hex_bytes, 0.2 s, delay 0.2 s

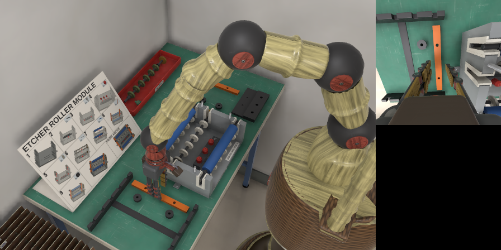R -94 1185 720, 1 100 0, 49 0 87, 42. Base. Camera 1232, 0 76 65, 100 0 0

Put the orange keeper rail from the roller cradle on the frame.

7EE801887800800800AF7800800800
